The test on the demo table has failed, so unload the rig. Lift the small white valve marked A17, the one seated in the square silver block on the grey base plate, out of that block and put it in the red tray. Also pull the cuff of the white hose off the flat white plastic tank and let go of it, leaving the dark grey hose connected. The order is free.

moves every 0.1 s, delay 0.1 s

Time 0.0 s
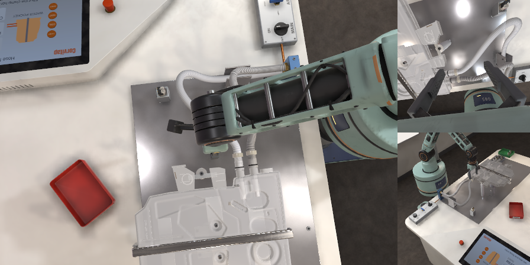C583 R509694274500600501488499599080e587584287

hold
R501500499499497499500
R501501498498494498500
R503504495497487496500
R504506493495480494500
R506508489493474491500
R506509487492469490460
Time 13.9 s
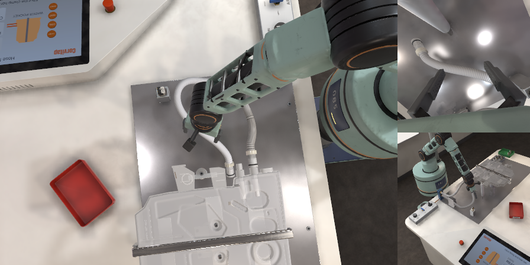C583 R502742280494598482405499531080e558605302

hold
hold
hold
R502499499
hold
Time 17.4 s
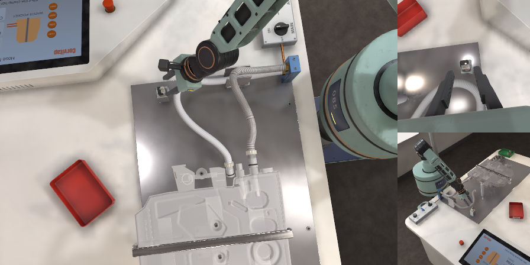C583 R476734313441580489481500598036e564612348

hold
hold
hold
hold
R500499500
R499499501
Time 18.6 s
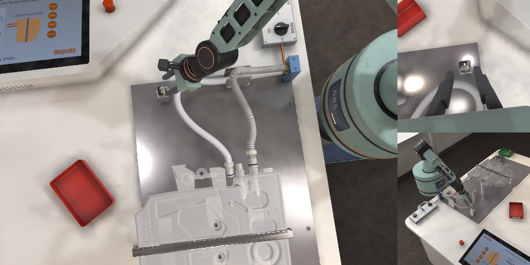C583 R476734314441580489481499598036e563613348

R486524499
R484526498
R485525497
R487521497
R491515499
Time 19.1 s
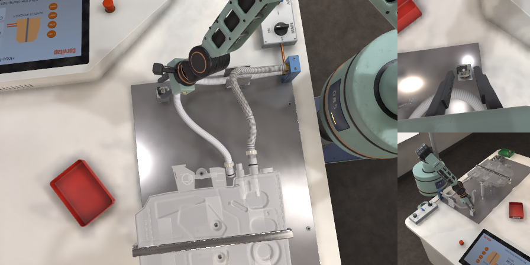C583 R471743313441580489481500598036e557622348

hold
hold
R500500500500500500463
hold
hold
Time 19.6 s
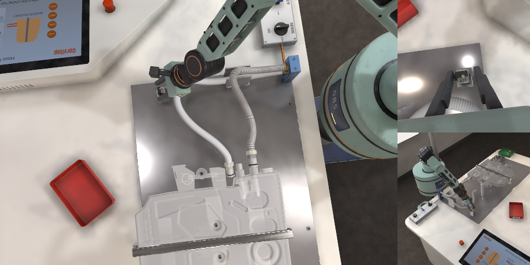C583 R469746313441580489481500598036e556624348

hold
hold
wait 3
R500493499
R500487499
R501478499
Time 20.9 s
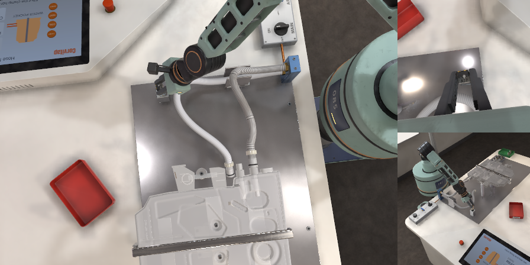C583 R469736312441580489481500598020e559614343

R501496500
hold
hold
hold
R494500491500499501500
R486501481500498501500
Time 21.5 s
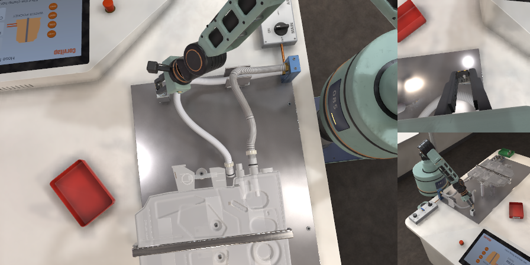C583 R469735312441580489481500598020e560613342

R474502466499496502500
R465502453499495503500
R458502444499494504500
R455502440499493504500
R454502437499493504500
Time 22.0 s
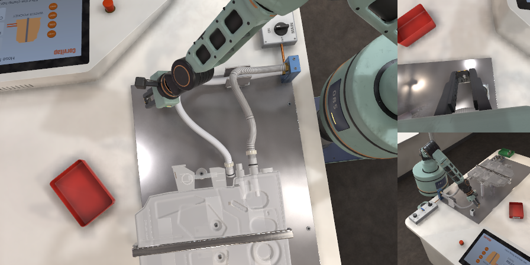C583 R456736295439578484475500597020e551619329

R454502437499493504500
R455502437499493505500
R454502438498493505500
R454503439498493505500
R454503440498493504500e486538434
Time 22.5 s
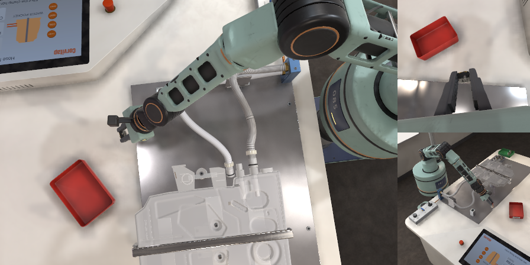C583 R440737274437575477466500594018e543629307

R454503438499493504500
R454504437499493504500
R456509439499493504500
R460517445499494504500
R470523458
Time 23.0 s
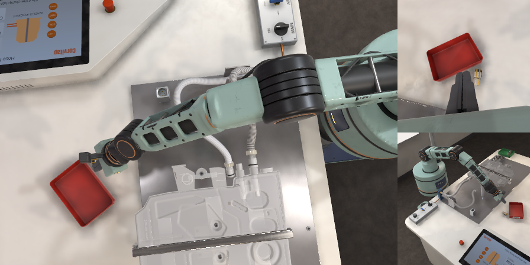C583 R422740250436571470458500591000e539650281

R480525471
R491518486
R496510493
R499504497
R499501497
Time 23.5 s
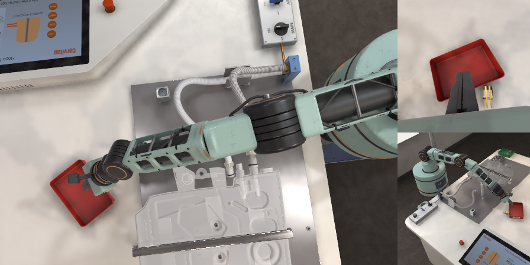C583 R416747241436570468456500590000e539666277

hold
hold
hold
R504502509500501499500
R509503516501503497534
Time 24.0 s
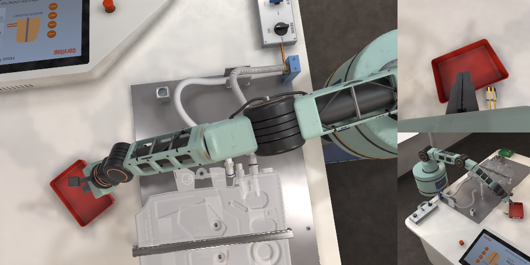C583 R416747240436570468455500589000e539666276

R515505526502506495500
R520507533503508493500
R524508538504510492500
R526509538504510491500
R524508533503509492500
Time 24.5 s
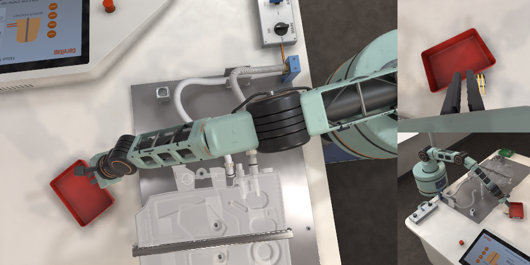C583 R422750251439575476463500593033e540656277

R519507526503507494500
R512504516
R506502509501502498500
R502500503500501499500
hold
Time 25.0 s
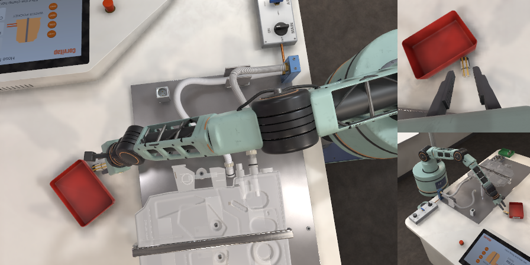C583 R428752259442580482470499595034e541652276

hold
hold
hold
hold
R501499499
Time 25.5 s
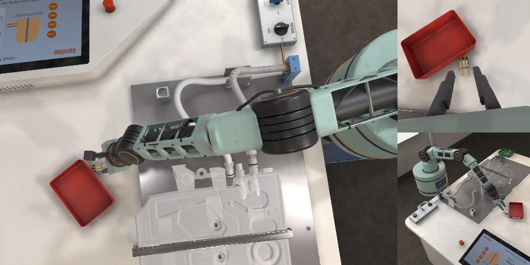C583 R428752259442580483471500596034e541652276

hold
hold
hold
hold
R502499499
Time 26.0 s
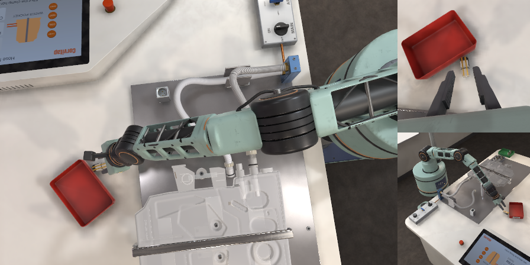C583 R427752259442580483471500596034e540652276

hold
R502500500
R497506502
R493512502
R490518500
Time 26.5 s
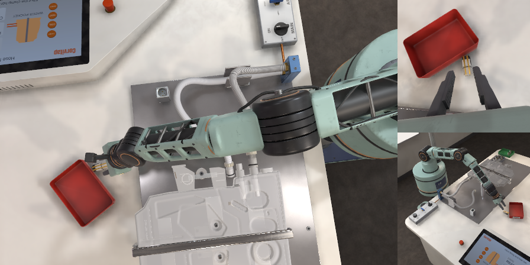C583 R428753258442580482470500596034e541653275

R489521498
R490522495
R491520493
R493517495
R493514496
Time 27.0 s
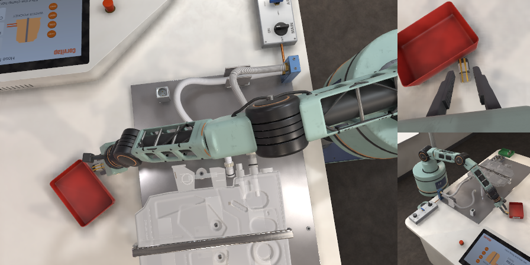C583 R424761257442580483471500596034e539665275

R495510498
hold
hold
R500500500500500500466
R501500500
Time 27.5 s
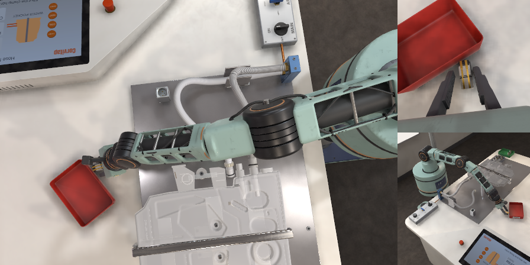C583 R422764257442580482471500596034e539670275

hold
R501499500
hold
hold
hold
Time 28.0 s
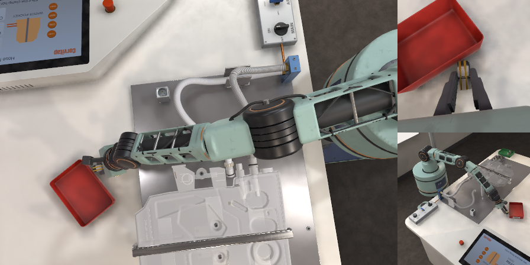C583 R422764256442580482470500596021e539670275

hold
hold
hold
hold
R500499502
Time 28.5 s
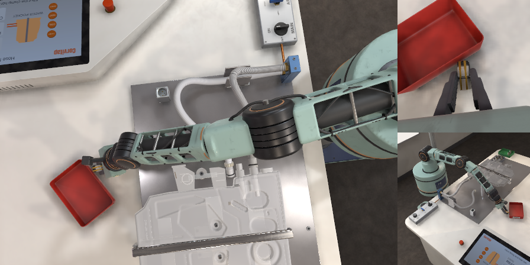C583 R422764256442580482470500596021e539670275

hold
R501499503
hold
hold
hold
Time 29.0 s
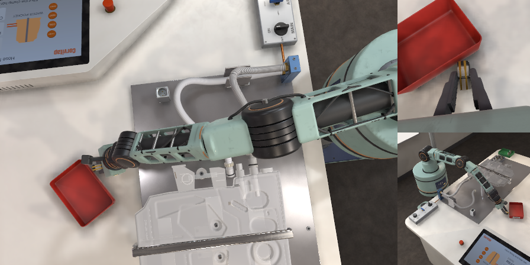C583 R422764258442580483471500596021e539669276

hold
R503494499
R505486499
R504475499
R503468499e504473493
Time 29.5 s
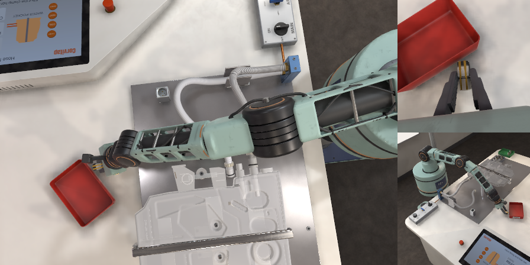C583 R423761257442580482470500596021e539665275

R501467499
R498472502
R498482502
hold
R499495501
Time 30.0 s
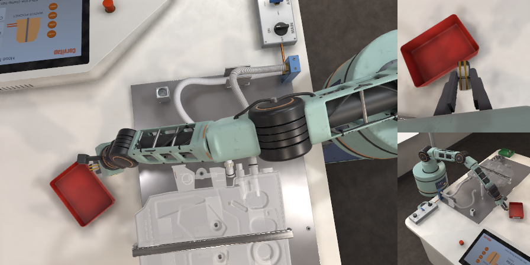C583 R423752257442580482470500596021e540658274

hold
R500498501
R501499500
hold
R500499498
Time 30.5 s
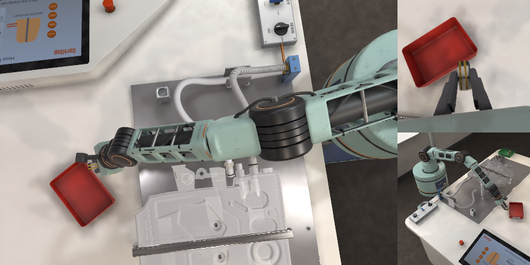C583 R423751258442580483471500596021e540658274

R499498494499497501500
R497496488499494503500
R494494480497490506500
R491492473496486508500
R490490468495484509500
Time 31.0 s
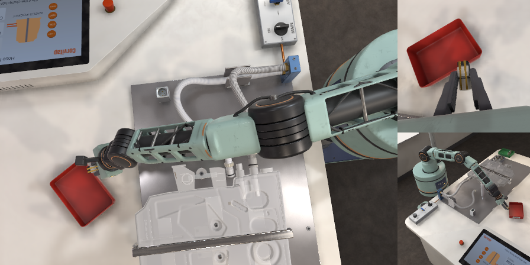C583 R421750252441577476463500593021e539659277

R491490466495483509500
R491491466495482510500
R491497468495483509500
R493509475496487507500
R495520484497492505500
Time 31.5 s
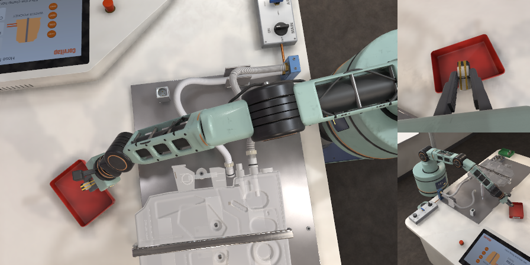C583 R418748241440569459444500583021e537666284

R499529492
R500531498499498502500
R501527500
R501521500
R501512500
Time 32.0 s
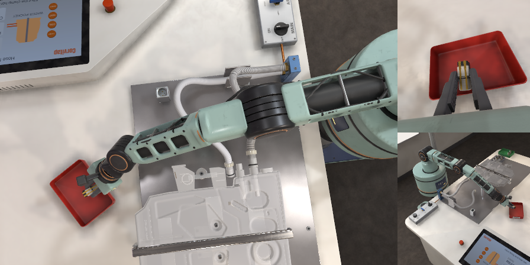C583 R418759238440566455440500580021e536679285

hold
hold
hold
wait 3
R500500499
hold
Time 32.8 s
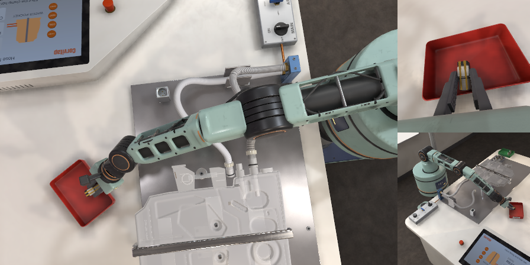C583 R418761238439566455440500580021e537680285

hold
hold
hold
R500499500500500500514
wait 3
R500499500
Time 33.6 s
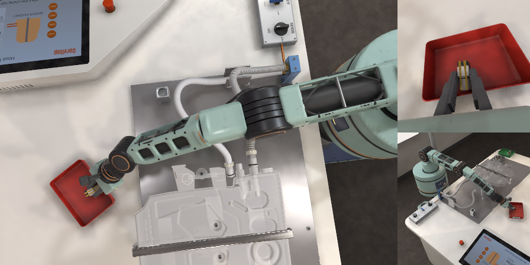C583 R417761238440566455440500580035e537681285

hold
R501494501
R503486502
R505473503
R509460505
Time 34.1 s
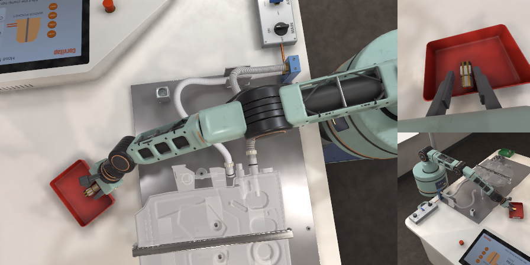C583 R418758238439566455440499580035e536676286

R511450506500500500540e500434509
R513444510500500500540
R513446510500500500540
R511455509500500499540
R508469506500500499532
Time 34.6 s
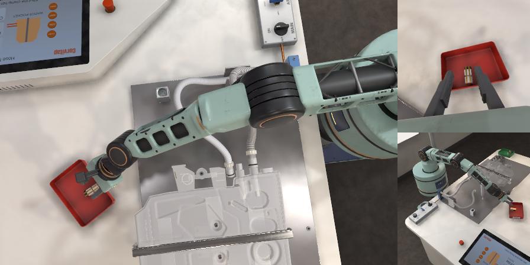C583 R422740241439565455440499580061e537652290

R505482502
hold
hold
hold
hold
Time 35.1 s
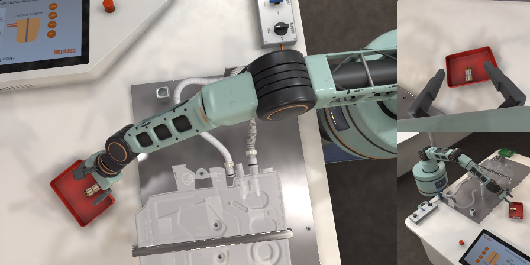C583 R423734242440566455440500580080e538647291

hold
hold
hold
hold
hold
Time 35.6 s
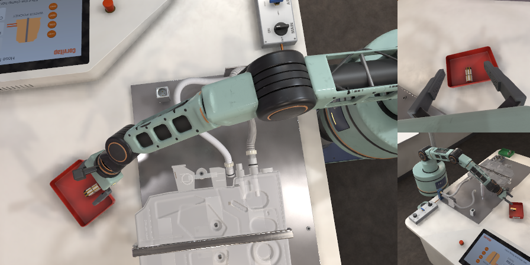C583 R423734242440566455440500580080e538647291

hold
hold
hold
hold
hold
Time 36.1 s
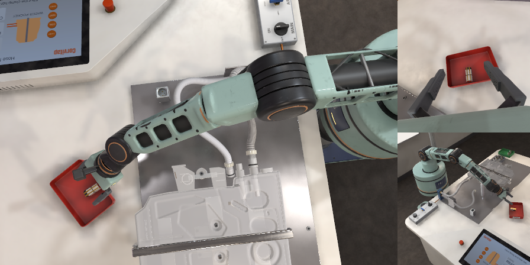C583 R423734242440566455440500580080e538647291

done
